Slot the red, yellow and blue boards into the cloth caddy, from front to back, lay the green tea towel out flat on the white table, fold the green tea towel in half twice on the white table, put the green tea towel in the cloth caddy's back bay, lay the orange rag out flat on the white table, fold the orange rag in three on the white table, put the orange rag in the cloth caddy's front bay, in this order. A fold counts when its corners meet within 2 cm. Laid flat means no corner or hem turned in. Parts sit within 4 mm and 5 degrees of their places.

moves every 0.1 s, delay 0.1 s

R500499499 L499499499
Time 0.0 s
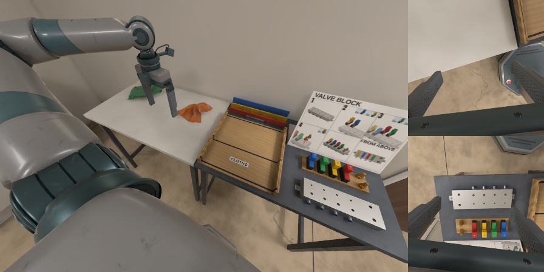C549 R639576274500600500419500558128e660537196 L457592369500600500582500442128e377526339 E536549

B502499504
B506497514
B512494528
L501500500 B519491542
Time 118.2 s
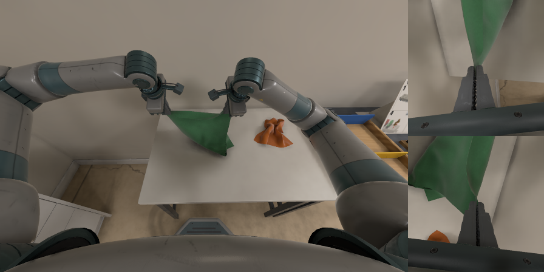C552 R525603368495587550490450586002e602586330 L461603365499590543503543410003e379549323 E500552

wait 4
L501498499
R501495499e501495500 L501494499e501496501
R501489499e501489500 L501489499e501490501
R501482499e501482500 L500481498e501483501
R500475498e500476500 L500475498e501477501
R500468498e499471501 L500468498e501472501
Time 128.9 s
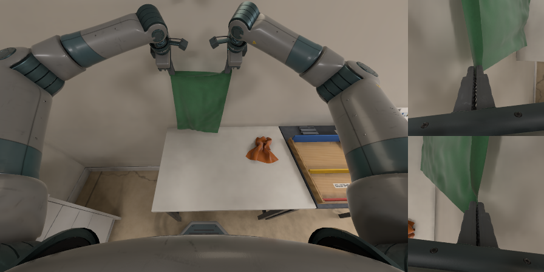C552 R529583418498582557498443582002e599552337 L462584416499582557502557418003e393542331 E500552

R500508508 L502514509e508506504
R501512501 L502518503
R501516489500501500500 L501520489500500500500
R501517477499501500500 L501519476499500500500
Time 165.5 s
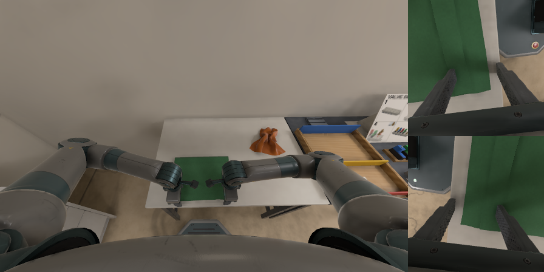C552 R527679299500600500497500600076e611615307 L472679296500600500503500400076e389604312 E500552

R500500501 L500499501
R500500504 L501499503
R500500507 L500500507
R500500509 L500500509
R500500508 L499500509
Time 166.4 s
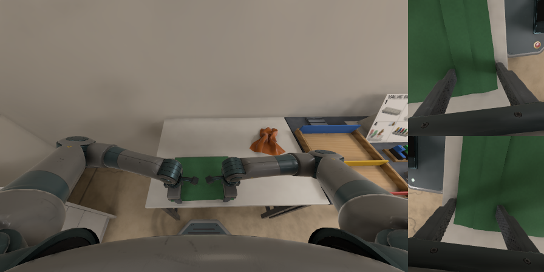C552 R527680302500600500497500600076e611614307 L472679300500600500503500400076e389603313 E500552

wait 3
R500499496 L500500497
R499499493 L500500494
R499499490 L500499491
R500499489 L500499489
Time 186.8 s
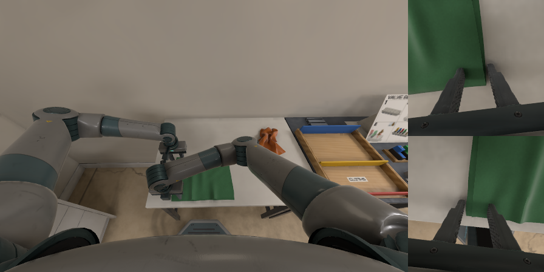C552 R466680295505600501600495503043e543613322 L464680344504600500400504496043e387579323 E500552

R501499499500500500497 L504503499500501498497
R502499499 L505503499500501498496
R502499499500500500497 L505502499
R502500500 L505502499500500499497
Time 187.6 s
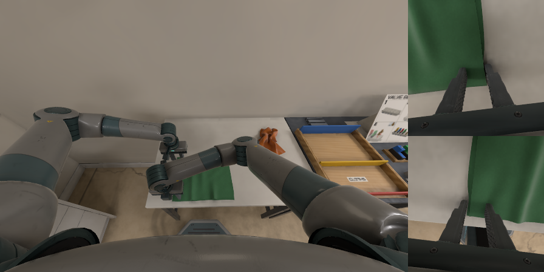C552 R466680295506600500600494503030e543613322 L465680344505600500400505497035e387579323 E500552

R502500499500500500497
L504502499500500499497
R503500499500500500497
L504502499500500499497
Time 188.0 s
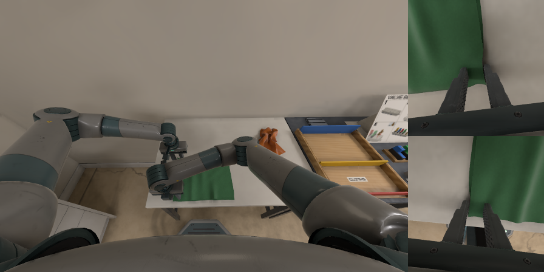C552 R467680295506600500600494503025e543613322 L466680344505600500400505497030e387580323 E500552

R503500499500500500497
L503502500500500499497
R502500500500500500497
L502502500500500499497
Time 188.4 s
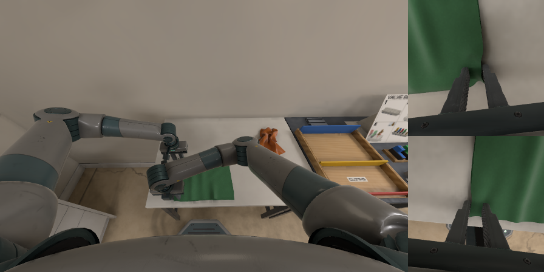C552 R467680295506600500600494503020e543613322 L466680344506600500400506497025e387580323 E500552

R501500500500500500497
L502502499500500500497
R501500499500500500497
L501502499500500500497
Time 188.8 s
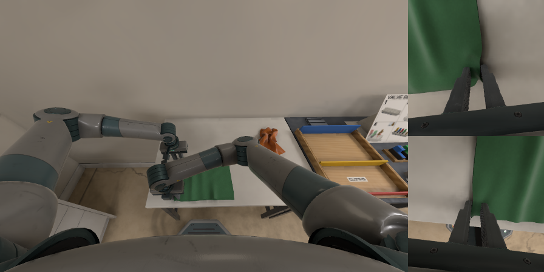C552 R467680295506600500600494503015e543613322 L467680344507600500400506497020e387580323 E500552

R501500499500500500497
L500503499500500500497
hold
L500503499500500500497
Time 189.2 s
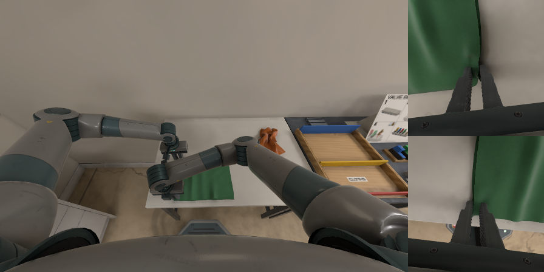C552 R467680295506600500600494503014e543613322 L467680344507600500400507497016e387580323 E500552

hold
L500503499500500501497
hold
L499503498500500501497
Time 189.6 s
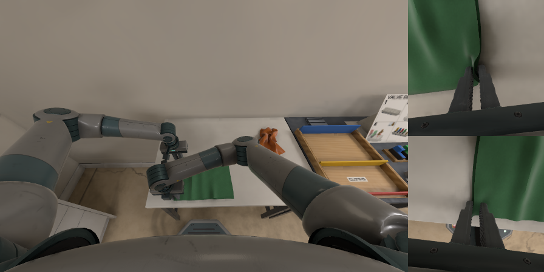C552 R467680295506600500600494503014e543613322 L467680344507600500400507497011e387580323 E500552

hold
L499503498
hold
R501501499500500500496 L499503498500500501497
hold
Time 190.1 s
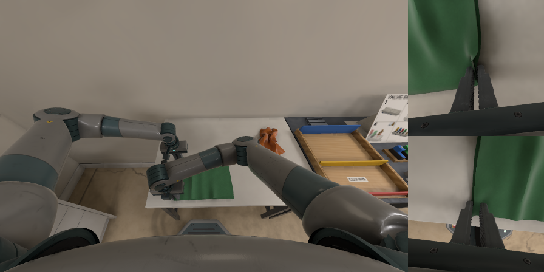C552 R467680295506600500600494503014e543613322 L467680344507600500400507497008e387580323 E500552

hold
hold
R501501500500500500497
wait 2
R500502499500500500497
R500502499500500500494
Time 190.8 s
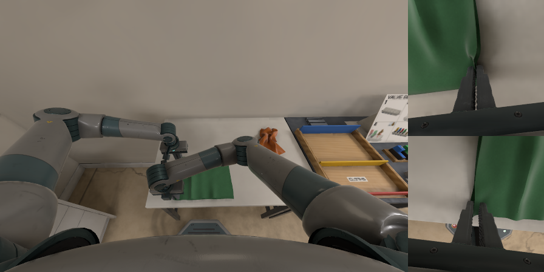C552 R467680295507600500600493503011e543613322 L467680344507600500400507497004e387580323 E500552

R500502499500500500495
hold
hold
R501501500
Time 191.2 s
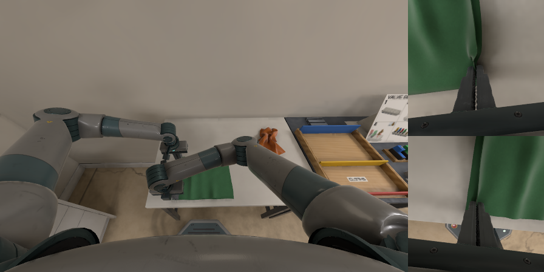C552 R467680295507600500600493503002e542613322 L467680344507600500400507497004e387580323 E500552

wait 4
R501499500
R500496500
R499494499
R497493499
R495494499
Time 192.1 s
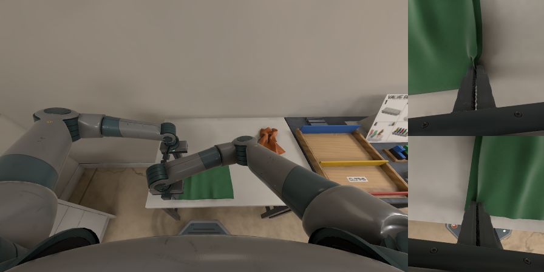C552 R467679295507600500600493503002e542613322 L467680344507600500400507497004e387580323 E500552

R494496499
hold
hold
hold
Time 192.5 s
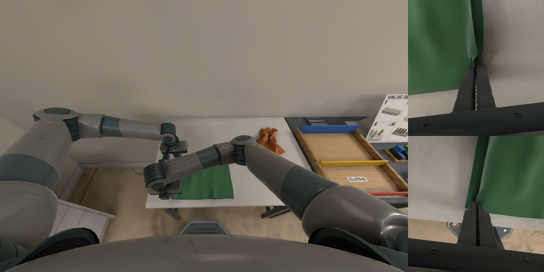C552 R465678295507600500600493503002e541612322 L467680344507600500400507497004e387580323 E500552

R500499499
hold
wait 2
R501499500500500501540
R501499500500500501540
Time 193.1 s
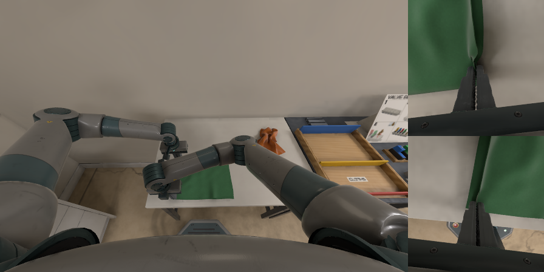C552 R465678295507600500600493503003e540612322 L467680344507600500400507497004e387580323 E500552

R501499500500500500532
hold
hold
R501500499
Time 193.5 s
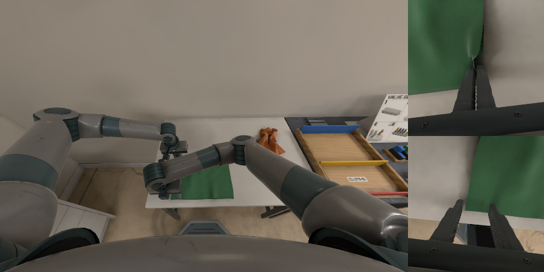C552 R465678295507600500600493503048e541612322 L467680344507600500400507497004e387580323 E500552

R502500500500500501500
R505500500
R508501501500500502500
R509502501500500502500
R508505501500500502500
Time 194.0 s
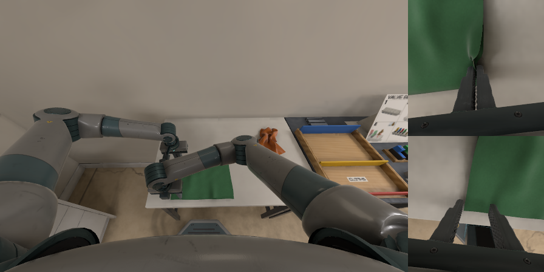C552 R466678296506600500600494503048e542612322 L467680344507600500400507497004e387580323 E500552

R506507500
R504509500
R503508500
R502506501500500501497
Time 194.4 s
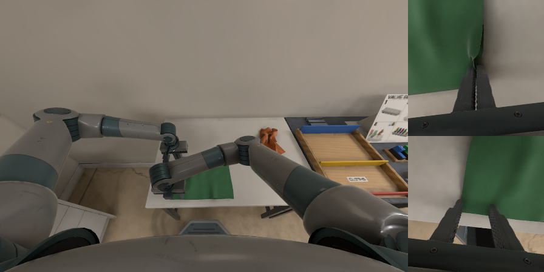C552 R468680296504600500600496503049e545613322 L467680344507600500400507497004e387580323 E500552

R502506501500500500490
hold
R503506500500501499509
hold
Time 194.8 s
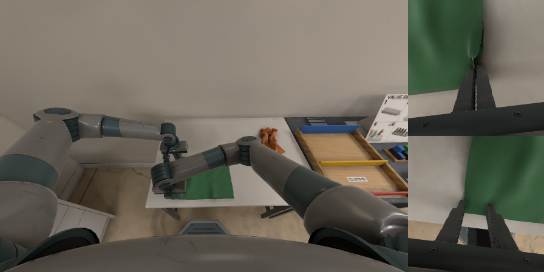C552 R468680296502600500600498503039e546614323 L467680344507600500400507497004e387580323 E500552

hold
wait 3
R502503500500500498500
R502500500
R502497500
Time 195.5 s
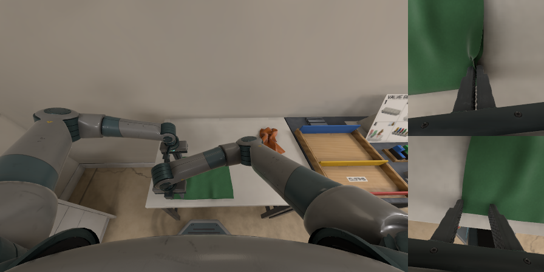C552 R468680296502600500600498503047e547614323 L467680344507600500400507497004e387580323 E500552

R502494500
hold
R500495499
hold
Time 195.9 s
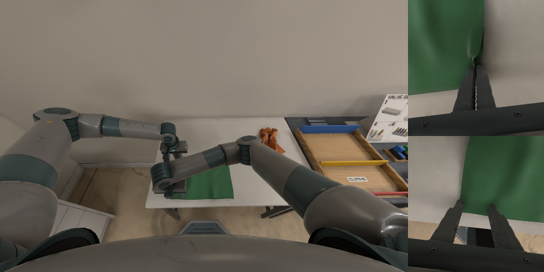C552 R468679296503600500600497503048e546613323 L467680344507600500400507497004e387580323 E500552

hold
hold
hold
R500499500500500500505
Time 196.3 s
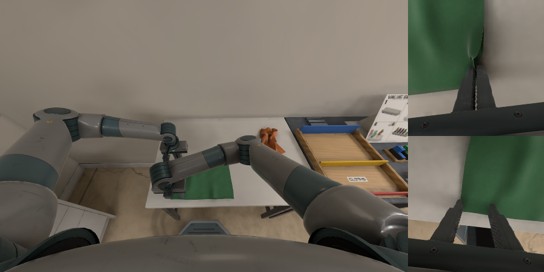C552 R468678296504600500600496503048e546613323 L467680344507600500400507497004e387580323 E500552

R499500500
R498502500
R498504500
R499506500
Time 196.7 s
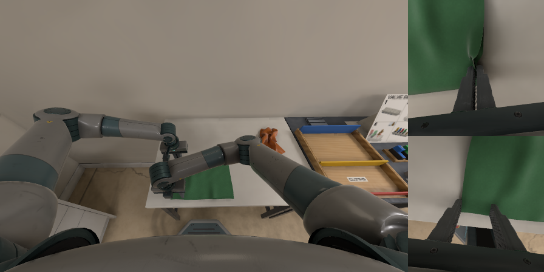C552 R467679297504600500600496503053e545613323 L467680344507600500400507497004e387580323 E500552

R500507500
R500506500
R501505500
hold
